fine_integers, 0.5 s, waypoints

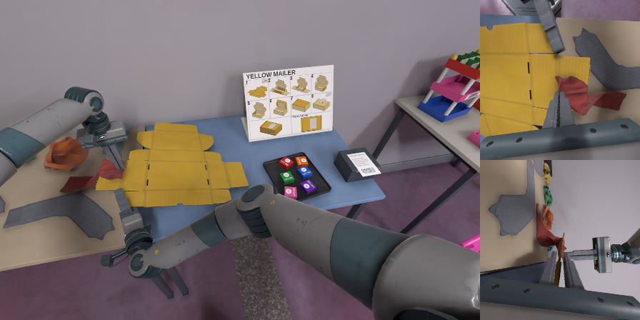R 636 273 889, 92 39 0, 8 -19 98, 18. L 756 281 905, 1 0 -100, -18 98 0, 3. Base. Camera 135 -14 1512, 67 -15 -73, -21 -98 0
63587,27283,88851,11756,14267,16356,1761,75591,28060,90549,-2796,31201,56,273,0,0,0

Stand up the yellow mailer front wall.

64331,27519,88992,11634,14334,16430,1256,75572,28091,90464,-2800,31279,75,124,2,7,1
